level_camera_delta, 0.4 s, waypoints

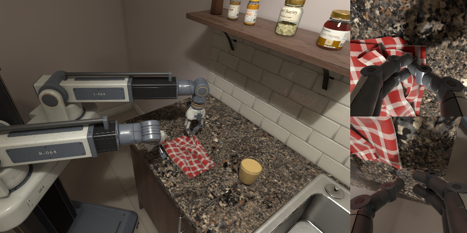R -65 660 658, 2 81 59, -84 33 -43, 10, tips 0 -15 146, 12 13 147, -12 13 146. L 95 694 774, -9 99 -4, 93 10 35, 0, tips 0 8 146, 12 -3 147, -12 -4 147. Camera 744, 1 61 79, 100 -2 0

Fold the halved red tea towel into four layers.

R500500500500500501501t500499500i500500500m500500500 L496501498500500500500t500487494i500511495m500510495
